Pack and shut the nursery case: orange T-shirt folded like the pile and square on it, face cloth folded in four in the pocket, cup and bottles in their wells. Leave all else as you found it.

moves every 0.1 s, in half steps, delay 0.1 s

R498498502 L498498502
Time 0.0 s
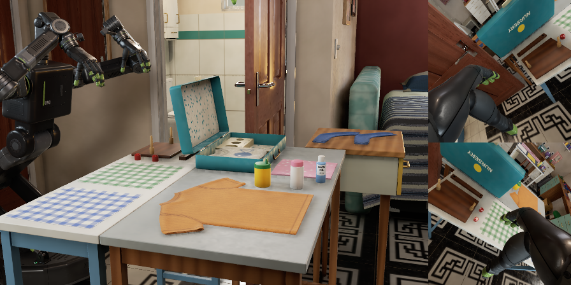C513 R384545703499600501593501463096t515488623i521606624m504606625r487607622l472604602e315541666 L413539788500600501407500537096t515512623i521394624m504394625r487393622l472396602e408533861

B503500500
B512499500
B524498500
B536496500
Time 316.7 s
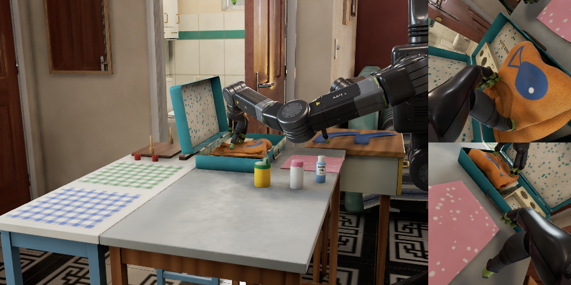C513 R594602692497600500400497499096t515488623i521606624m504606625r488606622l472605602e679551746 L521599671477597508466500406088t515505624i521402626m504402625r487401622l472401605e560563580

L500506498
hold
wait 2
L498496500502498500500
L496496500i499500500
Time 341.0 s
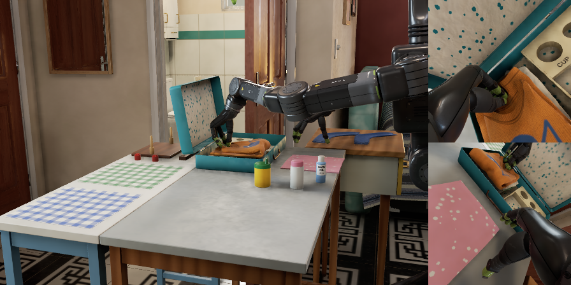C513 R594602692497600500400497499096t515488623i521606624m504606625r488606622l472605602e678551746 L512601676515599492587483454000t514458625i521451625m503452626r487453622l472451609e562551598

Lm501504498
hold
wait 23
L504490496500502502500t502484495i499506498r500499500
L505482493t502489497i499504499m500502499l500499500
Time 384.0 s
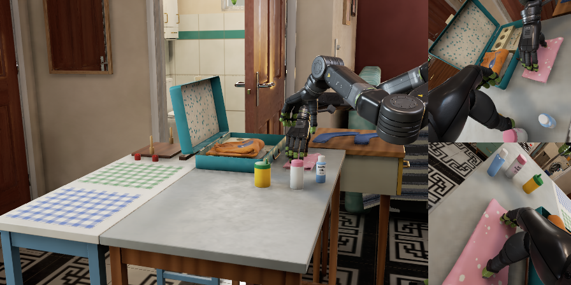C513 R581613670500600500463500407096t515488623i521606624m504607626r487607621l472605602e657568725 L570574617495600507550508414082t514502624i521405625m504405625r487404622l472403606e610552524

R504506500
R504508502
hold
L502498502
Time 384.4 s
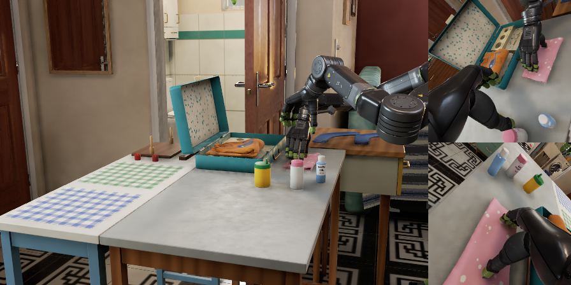C513 R581614670500600500463500407096t515488623i521606624m504607625r487607621l472605602e658569725 L570574617495600507550508414082t514502624i521405625m504405625r487404622l472403606e610552524

R502504500t501500500
Rm501499500 L502498502
R508504501502508500500
R515504504502518500500t501501500
R517504506502526498500
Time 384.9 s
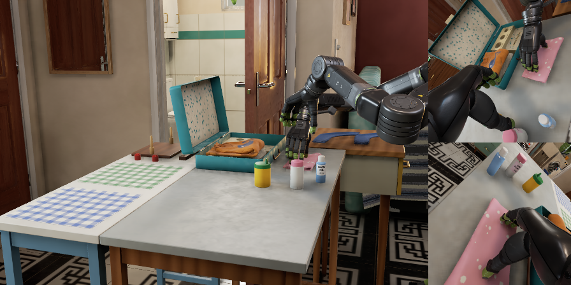C513 R582614670499600500460500408096t515487622i521606624m504607625r487607621l472605602e658569726 L570574618495600507550508414082t514502624i521405625m504405625r487404622l472403606e610552524

R517504506500530498500
R517504504500532500500t501498499
R517504504500534500500t501496498i499498500
R517504506502536498500i499497500
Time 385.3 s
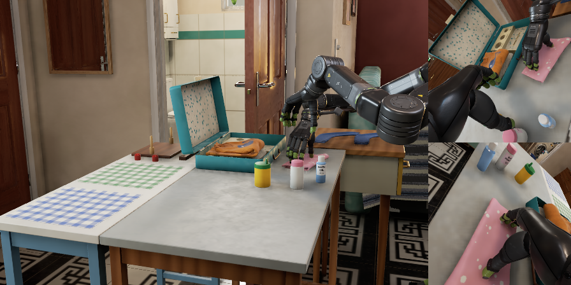C513 R585614670499600500440499420096t515487622i521606624m505607625r487607621l472605602e664571730 L570574618495600507550508414082t514502624i522405625m504405625r487404622l472403606e610552524

R517506506502538498500i499497501m499497501
R517506506502538498500i500496502
R517506506500538500500i500494502
R517506506500540498500i500493502
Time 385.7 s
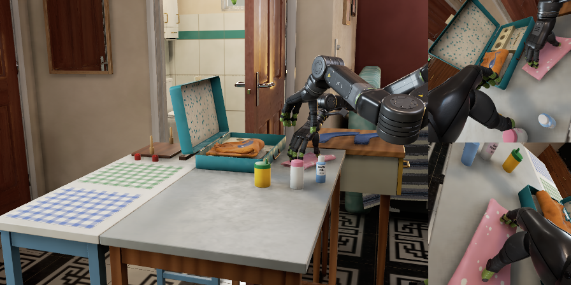C513 R587614671499600500422499438096t515484620i521603625m504607625r487607621l472605602e669573733 L570574617495600507550508414082t514502624i522405625m504405625r487404622l472403606e610552524

R519506506502540498500m499497501
R519506506502540498500i500495501
R519506508502542498500t500499500
R519506508502542496500i500495501
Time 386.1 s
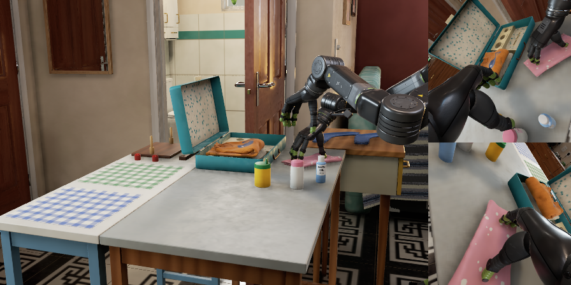C513 R590614671499600499408499461096t515484620i521600626m504606625r487607621l472605602e672576733 L570574618495600507550508414082t514502624i521405625m504405625r487404622l472403606e610552524

R519506506502542496500
R519506506502540498500i500495501
R519506506502540498500t500501500
R519506506500540496500i499495501m498499500
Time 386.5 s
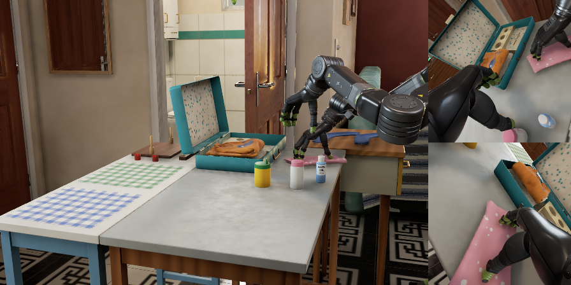C513 R592614672499600500401499484096t515483620i521599626m504605626r487607621l472605602e673579731 L570574618495600507550508414082t514502624i521405625m504405625r487404622l472403606e610552524

R519506504500540496500i499495501
R517506506502538496500i500495501
R517506506502536496500t500499500i500495501
R517506506500534496500i500494501
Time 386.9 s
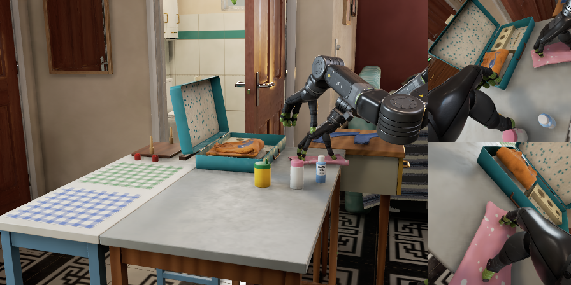C513 R595614673499600500401499513096t514484620i520598626m504605625r487607621l472605602e673583727 L570574618495600507550508414082t514502624i521405625m504405625r487404622l472403606e610552524

R517506504500532498500m499500500
R517506504500532498500t501500500
R515506504502528496500i501495501m499501500
R511506505502520496500t501501500i501495501
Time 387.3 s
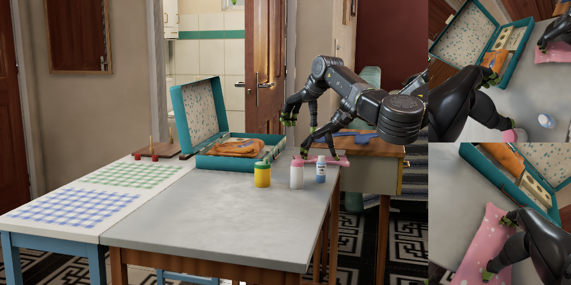C513 R598614673499600500406499533096t514484620i520596626m504605625r487607621l472605602e673586723 L570574618495600507550508414082t514502624i522405625m504405625r487404622l472403606e610552524

hold
Rt501500500m499502500
hold
Rt501499500i500495501
Rm499502500
hold
R504494502500500498500m499503500
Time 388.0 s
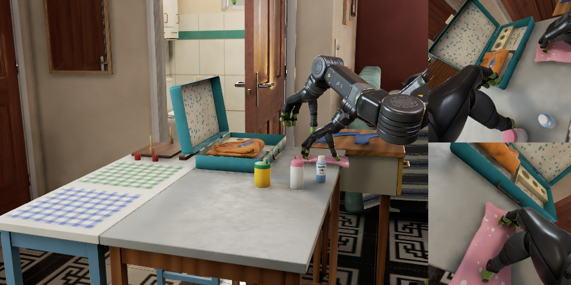C513 R598614673499600501407499537096t515484620i521596626m504605625r487607621l472605602e672587723 L570574618495600507550508414082t514502624i521405625m504405625r487404622l472403606e610552524

R508486501
R512480499t500501501
R516476498498498500500t500503502m500500501
R520474496500496504500t500504502i500510498m501499500
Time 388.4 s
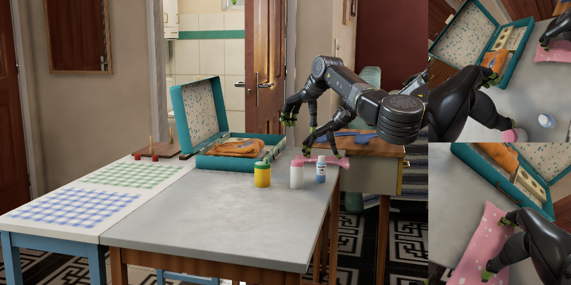C513 R600611673499600500407499536096t515485621i521592627m503608625r487607621l472605602e672586723 L570574618495600507550508414082t514502624i521405625m504405625r487404622l472403606e610552524

R522478496t500503502i500513497
R525486493503498506500i500512497
R531492492503496508500
R541498489503496510500
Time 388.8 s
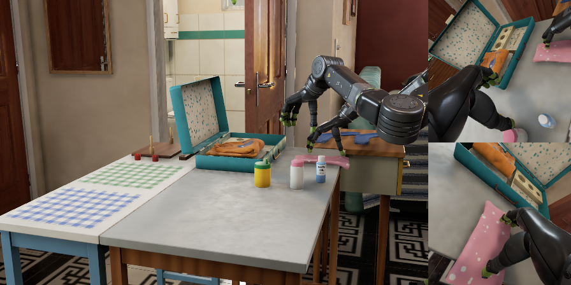C513 R604608672495600502406495534096t515488623i521605624m504607625r487607621l472605602e674587724 L570574618495600507550508414082t514502624i521405625m504405625r487404622l472403606e610552524

R549500486504496514500i500501500
R556500483506496517500
R558502483506496521500e537512510
R554504484506496521500e535510510
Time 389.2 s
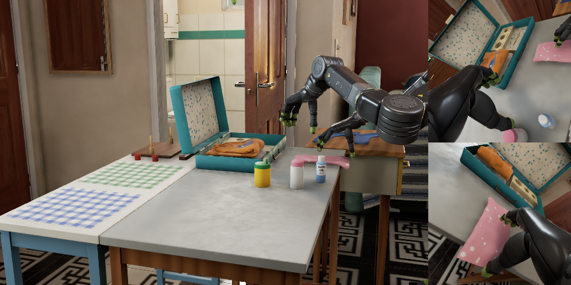C513 R614608669483598505406483531096t515488623i521606624m504607625r487607621l472605602e681589726 L570574618495600507550508414082t514502624i521405625m504405625r487404622l472403606e610552524

R549506484506498519500
R541508487506498517500
R535512488506500519500
R527518491506500519500
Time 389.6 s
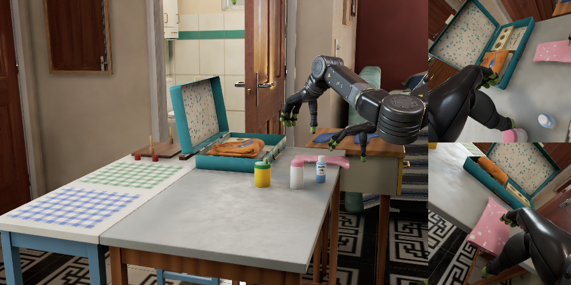C513 R622609666470595509410468529096t515488623i521606624m504607625r487607621l472605602e688592726 L570574618495600507550508414082t514502624i522405625m504405625r487404622l472403606e610552524

R525524493506500519500
R522526496506500517500
R518526496506500515500
R513524494504500514500
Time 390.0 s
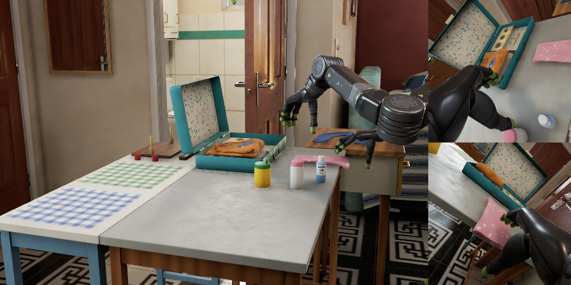C513 R626614665458590513414456527096t515488623i521606624m504607625r487607621l472605602e694595726 L570574618495600507550508414082t514502624i522405625m504405625r487404622l472403606e610552524

R510522497503500512500
R506520497503500508500
R504520500503500506500e506500501
R504520498501498506500e504500502
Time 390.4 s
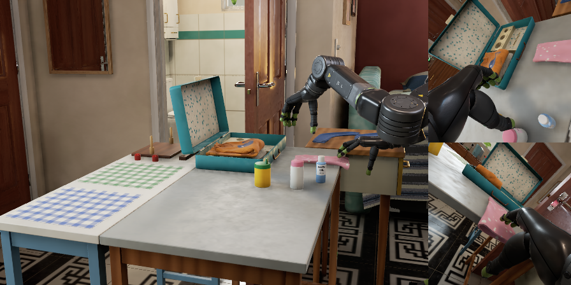C513 R627618664453587515417451526096t515488623i521606624m504607625r487607621l472605602e697596726 L570574618495600507550508414082t514502624i522405625m504405625r487404622l472403606e610552524

R504518500e506500501
R502514502500500502500e506502499
Re502500500
Rm500499500
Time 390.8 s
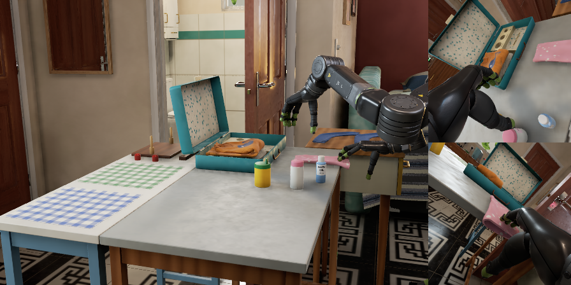C513 R627622664450585516418448525096t515488623i521606624m504607625r487607621l472605602e698596726 L570573618495600507550508414082t514502624i521405625m504405625r487404622l472403606e610552524

hold
hold
Rm500498500
hold
R500500500
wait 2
Rm500498501
R500500500
Ri501499500
R496498502500500502500t500505501i500494501m500494500r500495500l500497502
R490496503501500508500m500495500
R486494504503498510500t500508501i500491501m500491500r500491500l500493504
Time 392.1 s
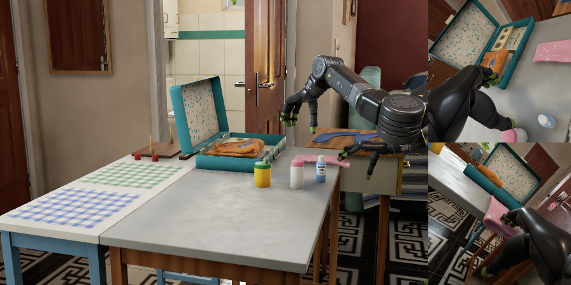C513 R626621664449585516419447525096t515490624i521603624m504604625r487604622l472603603e698596726 L570574618495600507550508414082t514502624i522405625m504405625r487404622l472403606e610552524

R486494504503498508500t500507500i500493500m500495500r500495500l500496502
R489494505503500508500t499510500i500493500m500491500r500491500l501494503
R489494505501500506500t499505500i500494500m500495500r500495500l500496502
R491492505501500506500t500508500i500490500m500491500r500491500l500493503
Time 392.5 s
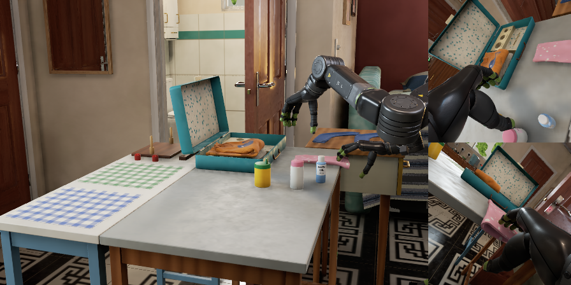C513 R623620665444581517422442524079t515500624i521594625m504595625r487595622l472596607e697596726 L570574618495600507550508414082t514502624i521405625m504405625r487404622l472403606e610552524

R491490507t500506500i500493500m500489500r500489500l500490502
R491492505t500511500i500491500m500488500r500488500l500489502
R490492503500500502500t500512500i500494500m500488500r500489500l500489500
R490490503t500512500i500490500m500488500r500488500l500489500
